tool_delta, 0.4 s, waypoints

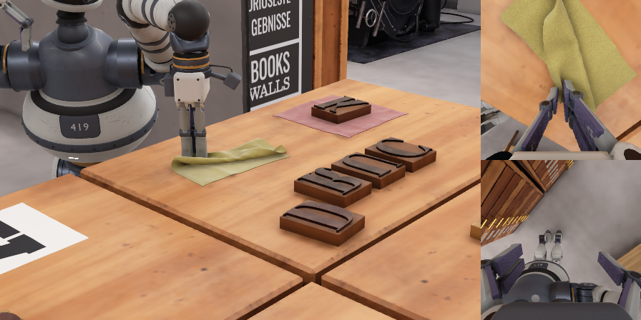R -501 379 1574, 0 100 0, -100 0 -1, 120. L -91 510 1341, 0 100 0, -9 0 -100, 8. Camera 529, -1 37 93, 100 2 0

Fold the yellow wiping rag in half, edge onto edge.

R500500500 L500502504500500500497
